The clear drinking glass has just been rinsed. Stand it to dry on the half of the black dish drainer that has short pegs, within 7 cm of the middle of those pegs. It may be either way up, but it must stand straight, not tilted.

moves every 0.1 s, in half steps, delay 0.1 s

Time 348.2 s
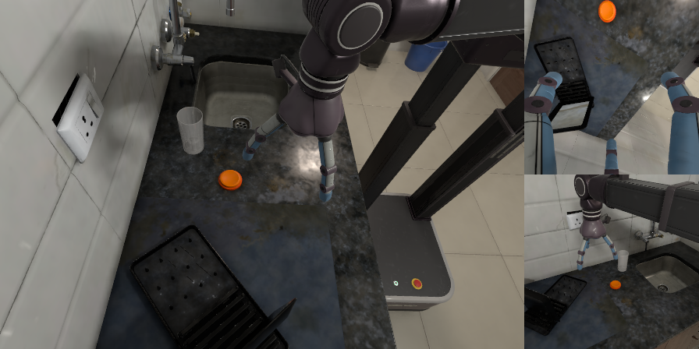C555 R527597331500600500600500499142t500418647i571541647m429541647e551536339

hold
R496500502
R483500512500504500500
R459500531500510500500
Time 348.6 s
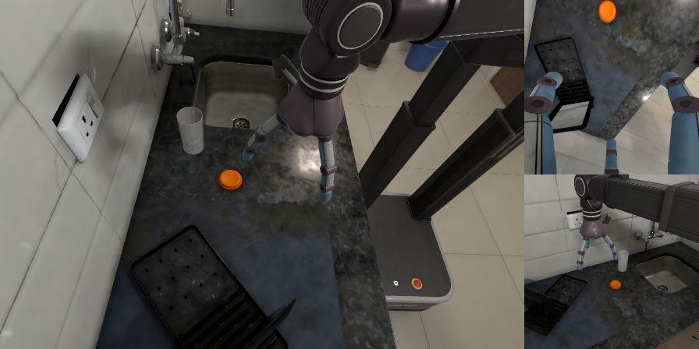C555 R527597331500600500600500499142t500418647i571541647m429541647e551536339

R430500556500516500500
R399500584500522500500
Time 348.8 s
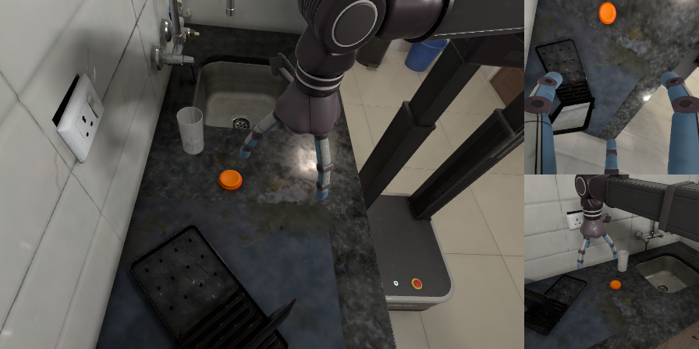C555 R525597333500600500600500498142t500418647i571541647m429541647e549536340

R374500613500528500500
R357500639500534500500
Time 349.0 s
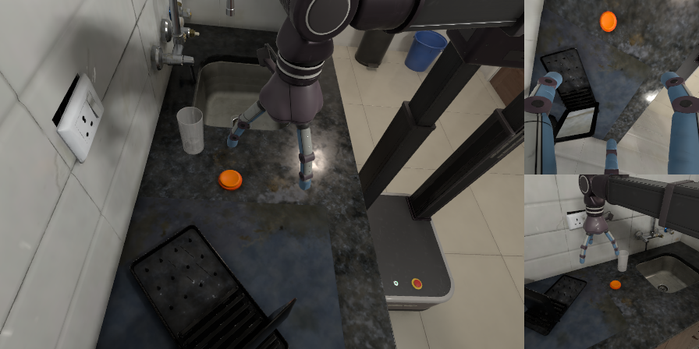C555 R518597339500600500600500492142t500418647i571541647m429541647e542536345

R348500664500538500500
R348500681500540500500
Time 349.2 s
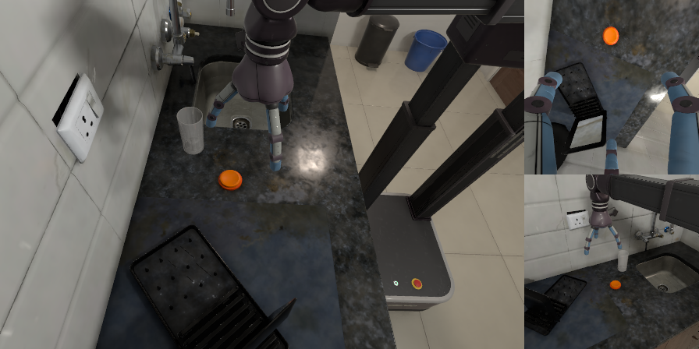C555 R507597349500600500599500484142t500418647i571541647m429541647e532536353

R355500690500538500500
R369500690502536502500
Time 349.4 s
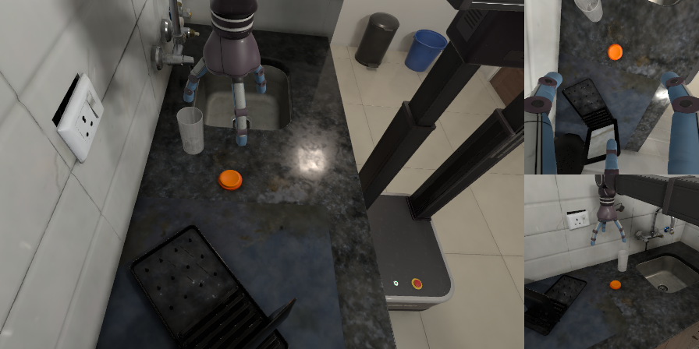C555 R495597363501600500596499473142t500418647i571541647m429541647e519536365

R386500680502532502500
R409500657502528502500
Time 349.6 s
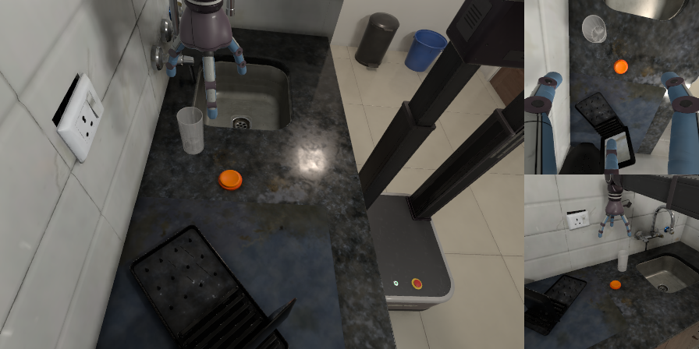C555 R484597378501600499593499463142t500418647i571541647m429541647e508536379

R434500624500522500500
R457500583500516500500
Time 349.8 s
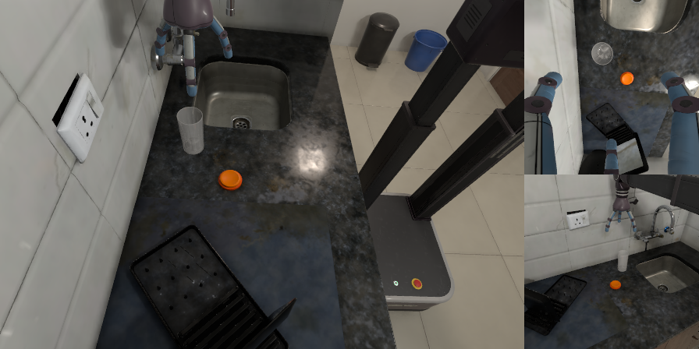C555 R475597392500600500590500455142t500418647i571541647m429541647e500536391

R479500545
hold
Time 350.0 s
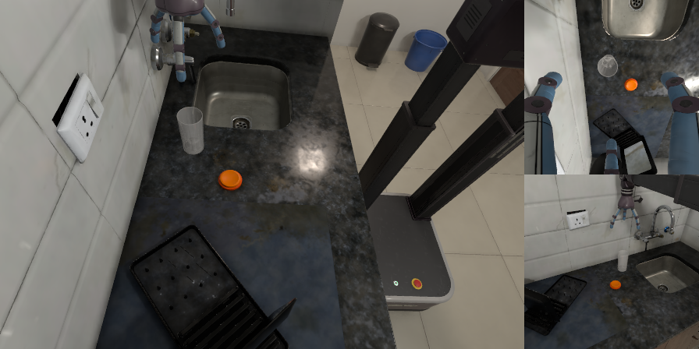C555 R471597400501600499587499451142t500418647i571541647m429541647e496536399

hold
hold
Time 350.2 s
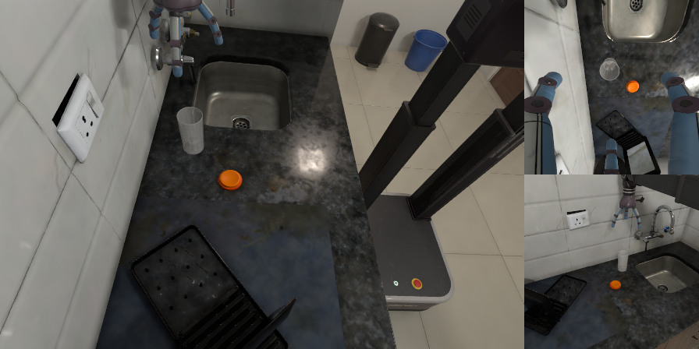C555 R470597402500600499586499449142t500418647i571541647m429541647e495536400

hold
R500502500
R500510500e500510498
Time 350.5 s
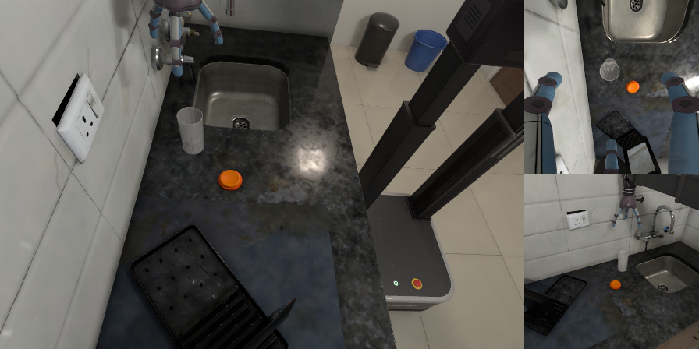C555 R470597402500600500586500449142t500418647i571541647m429541647e495536400

R500524500e500524498
R500540500e500540498
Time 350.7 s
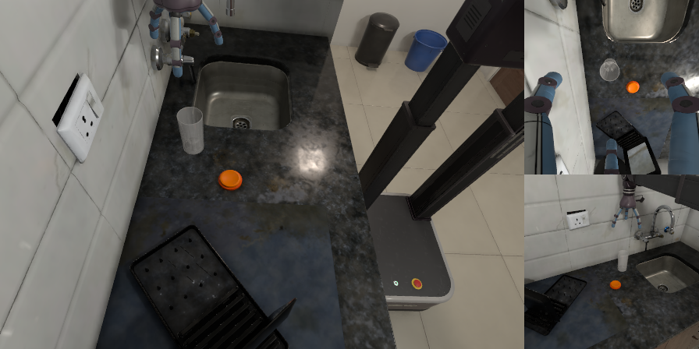C555 R470598402500600500586500449142t500418647i571541647m429541647e495536400

R500554500e500550500
R500568500e500558500
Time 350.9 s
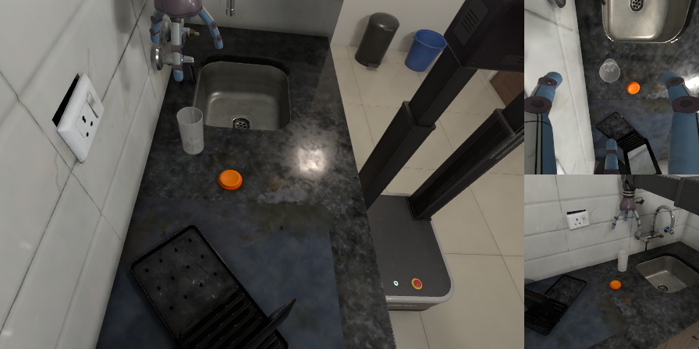C555 R470601402500600500586500449142t500418647i571541647m429541647e495539400

R500572500e500560500
R500574500e500560500
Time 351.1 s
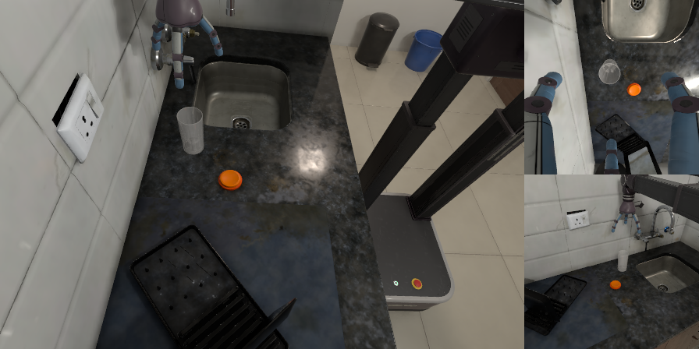C555 R470606402500600500586500449142t500418647i571541647m429541647e495543400

R500576500e500560500
R500574500e500560498
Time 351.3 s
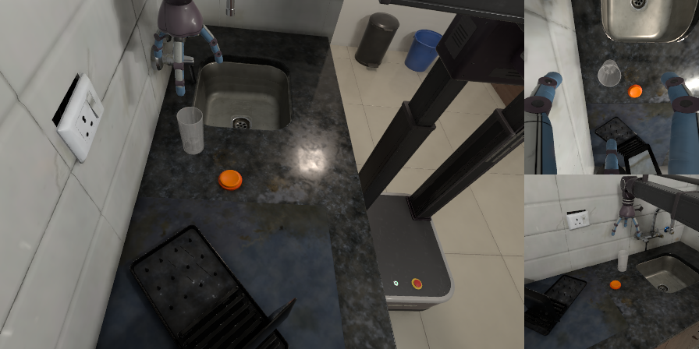C555 R470611402500600500586500449142t500418647i571541647m429541647e495548400

R500572500e500560498
R500574500e500560498
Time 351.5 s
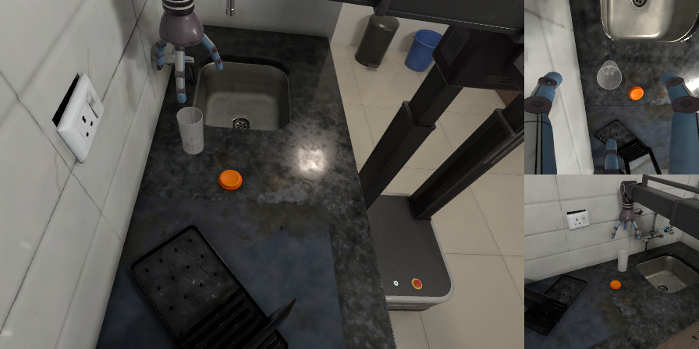C555 R470616402500600500586500449142t500418647i571541647m429541647e495553400

R500572500e502560498
R500572500e502560498
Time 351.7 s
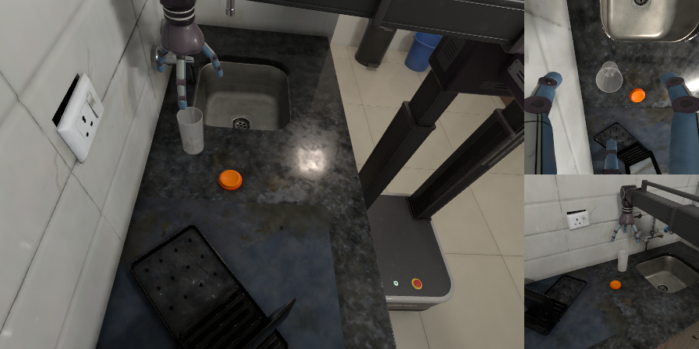C555 R470621402500600500586500449142t500418647i571541647m429541647e495558400

R500574500e502560500
R500572500e502560500
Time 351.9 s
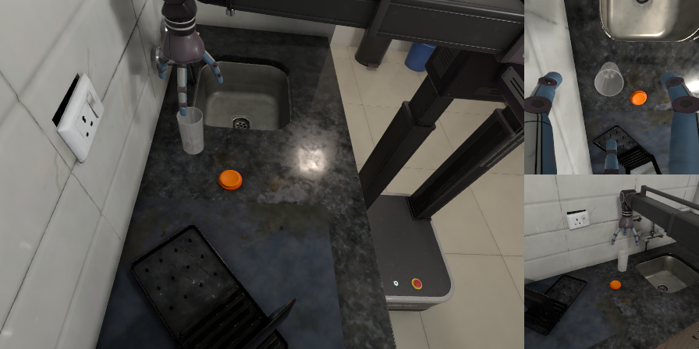C555 R470626402500600500586500449142t500418647i571541647m429541647e495563400

R500572500e502560500
R500570500e502560500
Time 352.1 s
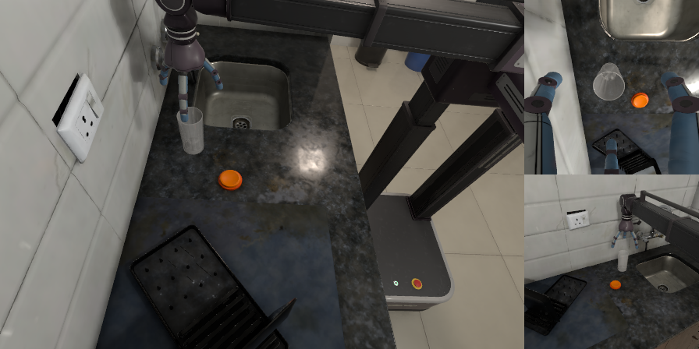C555 R470631402500600500586500449142t500418647i571541647m429541647e495568400

R500564500e502560498
R500552500e502552498
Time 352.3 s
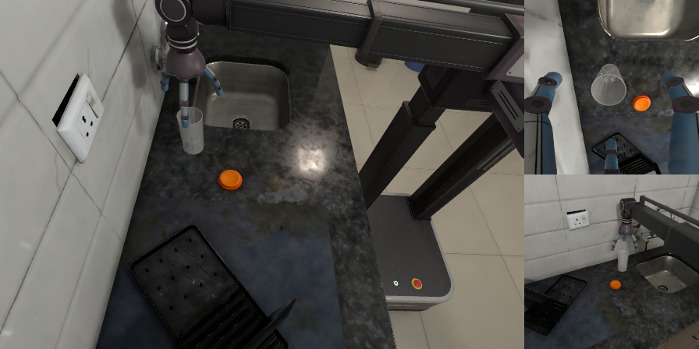C555 R470636402500600500586500449142t500418647i571541647m429541647e495573400

R500534500
hold
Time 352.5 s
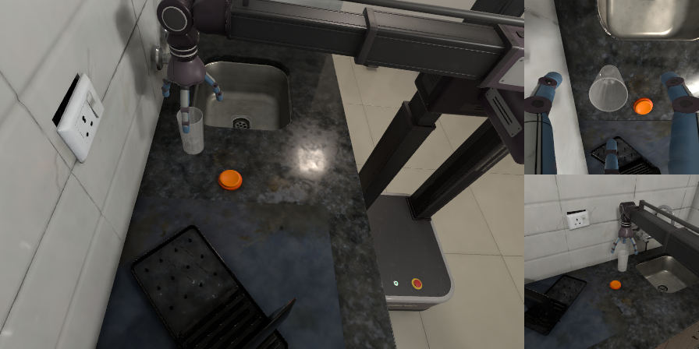C555 R470641402500600500586500449142t500418647i571541647m429541647e495578400

hold
hold
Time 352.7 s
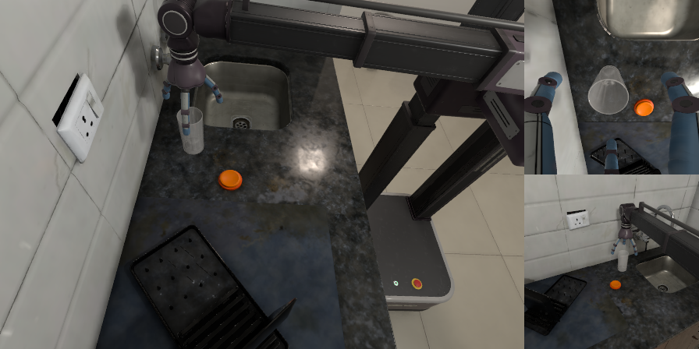C555 R470642402500600500586500449142t500418647i571541647m429541647e495580400

hold
R500504500
R500518500e502518498
R500536500e502536498
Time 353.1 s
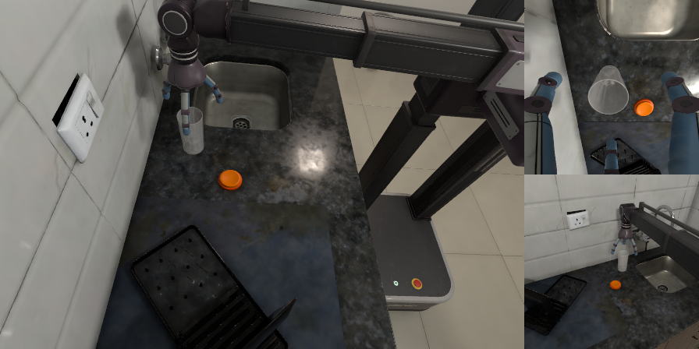C555 R470642402500600500586500449142t500418647i571541647m429541647e495580401

R500556500e502550498
R500568500e502558498
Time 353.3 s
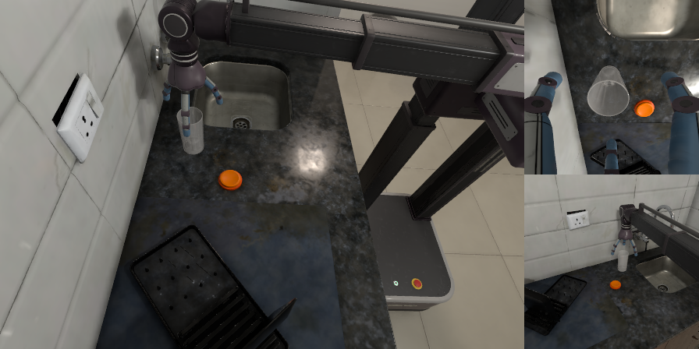C555 R470644402500600500586500449142t500418647i571541647m429541647e495582401

R502572500e502560498
R502570500e502560498
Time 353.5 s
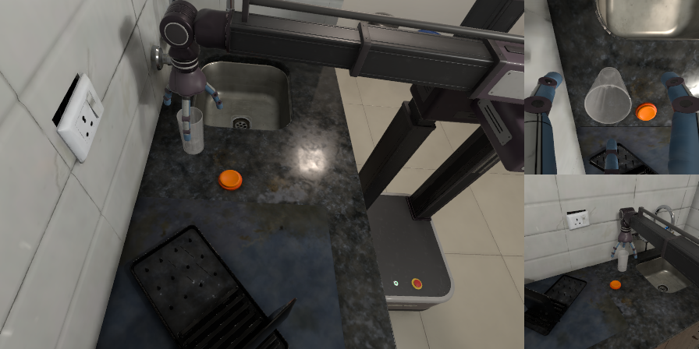C555 R470649402500600500586500449142t500418647i571541647m429541647e495587401

R500560500e502560498
R500542500
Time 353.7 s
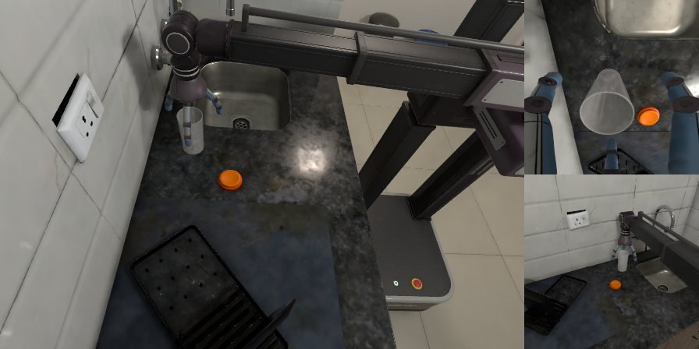C555 R470654402500600500586500449142t500418647i571541647m429541647e495592400

hold
hold
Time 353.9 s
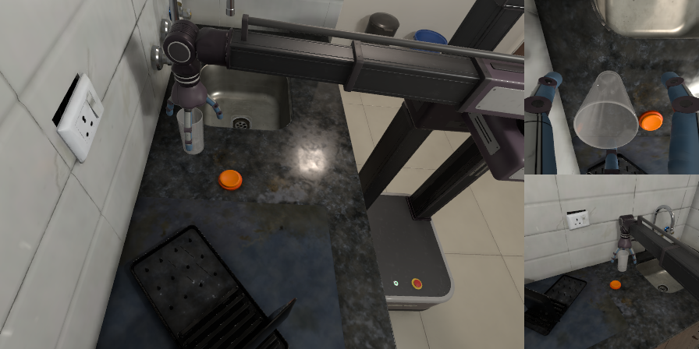C555 R470658402500600500586500449142t500418647i571541647m429541647e495596400

hold
R496500496t500502500i499499500m501499500
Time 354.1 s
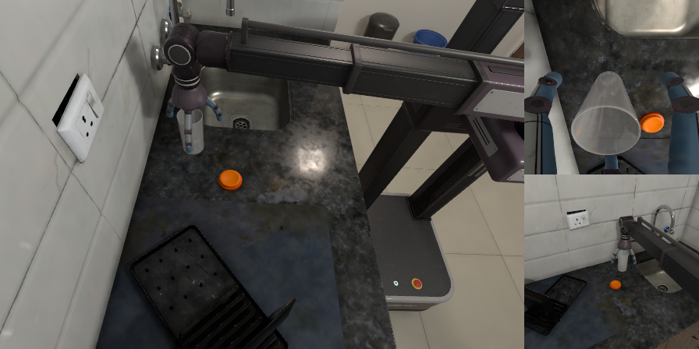C555 R470659402500600500586500449142t500418647i571541647m429541647e495597401

R491500495t500507500i494497500m506497500
Rt500512500i490494500m510494500
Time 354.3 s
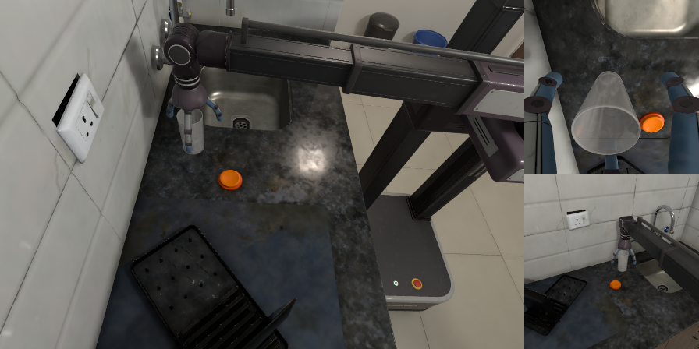C555 R470659402500600500586500449142t500419647i570540647m430540647e495597401

Rt500511500i490495500m510495500
Rt500509500i491495500m509495500
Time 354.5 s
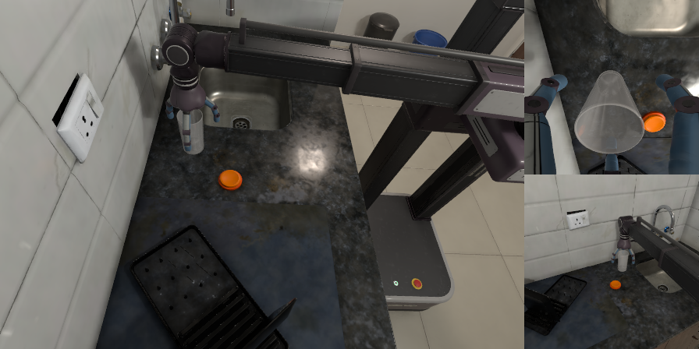C555 R469659402500600500586500449129t500427647i563536647m437536647e494597400

Rt500506500i491495500m509495500
Rt500505500i491495500m509495500
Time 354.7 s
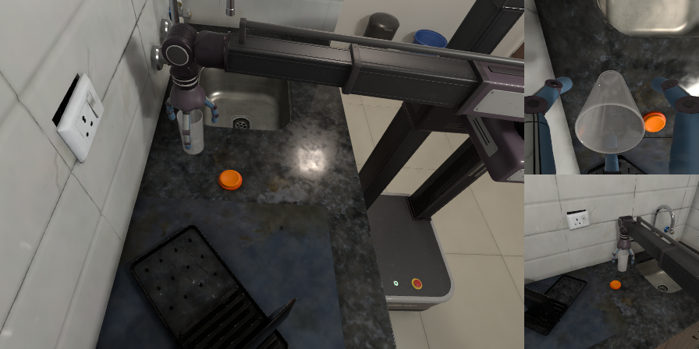C555 R469659402500600500586500449118t500433647i558534647m442534647e494597400

Rt500505500i491495500m509495500
Rt500506500i491495500m509495500
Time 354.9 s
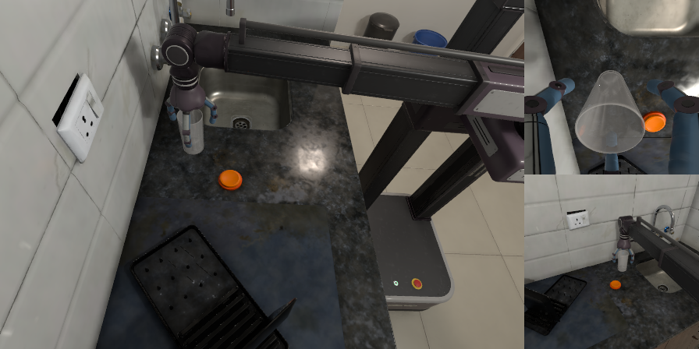C555 R469659402500600500586500449108t500436647i552530647m448530647e494597400

Rt500507500i491494500m509494500
Rt500508500i491494500m509494500
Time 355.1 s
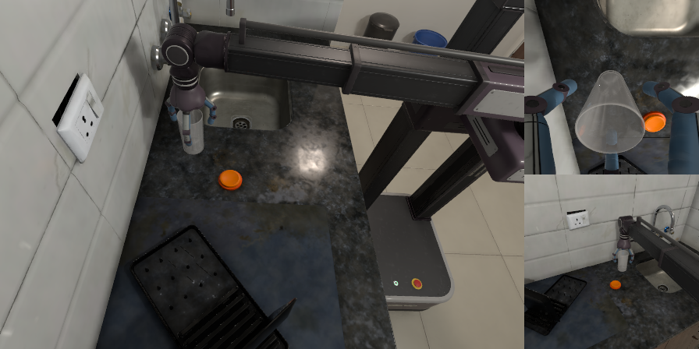C555 R469659402500600500586500449097t500440647i547528647m453528647e494597400

Rt500508500i490494500m510494500
Rt500508500i490494500m510494500
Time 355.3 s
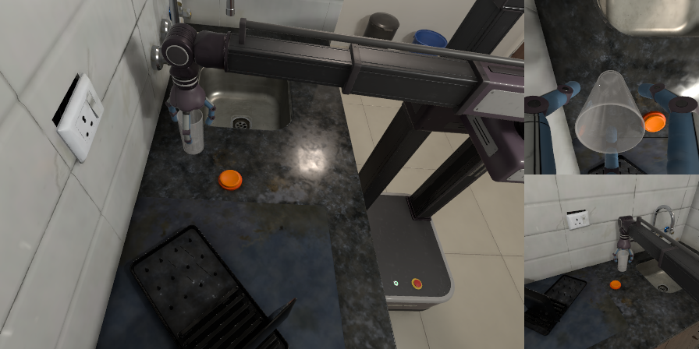C555 R469659402500600500586500449086t500444647i542524647m458524647e494597400

Rt500508500i489494500m511494500
Rt500509500i490495500m510495500
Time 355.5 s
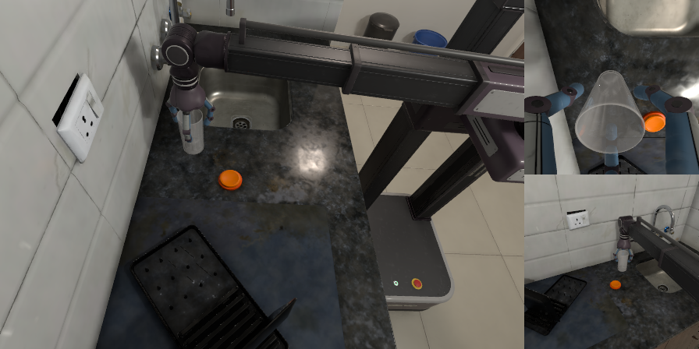C555 R469659402500600500586500449073t500449647i536521647m464521647e494597400

Rt500512500i495497500m505497500
Rt500512499i499500499m500500499
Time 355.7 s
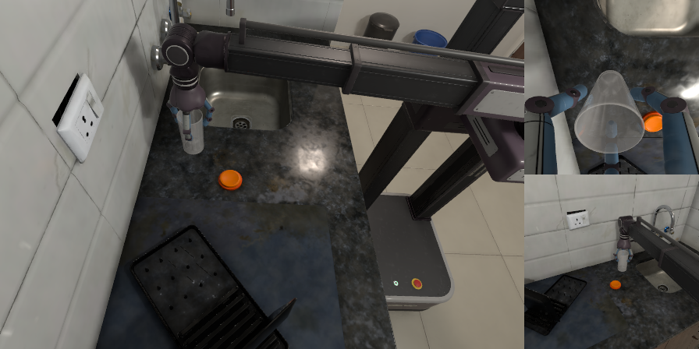C555 R469659402500600500586500449064t500455647i533519647m467519647e494597400

Rt500502500i496498499m504498499
Rt500507498i485491495m515491495
Rt500515495i474484489m526485489
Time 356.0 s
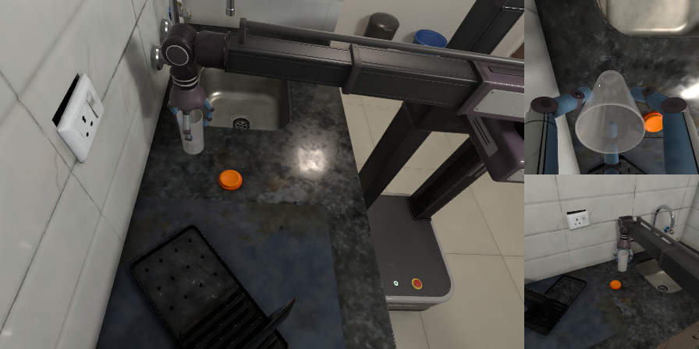C555 R469659402500600500586500449062t500460647i533519647m467519647e494597400

R500496500t500523493i468482485m532482485
R500482500t500524493e502482500
